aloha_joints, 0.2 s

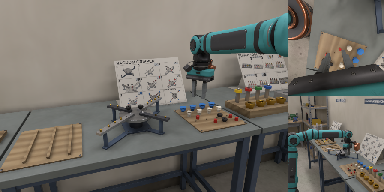R joints 6 2 94 0 84 58, 680 -61 137, 0 1 -100, 89 45 0, 36. Camera -25 487 412, 89 -35 -30, -37 -93 -2
[0.100, 0.042, 1.634, 0.005, 1.466, 1.007, 0.33]

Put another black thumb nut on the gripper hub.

[0.230, 0.010, 1.702, 0.004, 1.425, 0.537, 0.33]
